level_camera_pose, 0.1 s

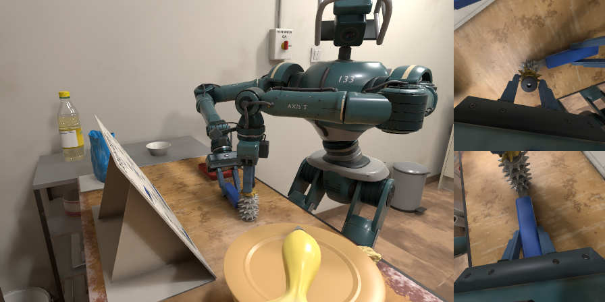R 12 397 800, 21 77 -61, -94 0 -33, 34. L 55 314 675, 0 100 0, 21 0 98, 40. Base. Camera 414, 0 32 95, 100 0 0
R503599450521577439406500467034 L514579419500600500521500598040 B500500500

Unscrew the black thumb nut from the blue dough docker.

R503599450521577439406500467000 L514579419500600500521500598000
